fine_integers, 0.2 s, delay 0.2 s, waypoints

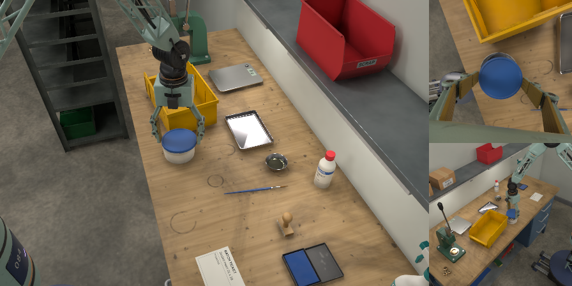R 682 276 97, -3 -6 -100, 93 -36 0, 129. Camera 521 -649 1007, 21 67 -71, 95 -31 -1
68218,27600,9747,25614,17512,-897,12884

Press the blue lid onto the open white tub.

68458,30021,8879,25531,17446,-1000,11913
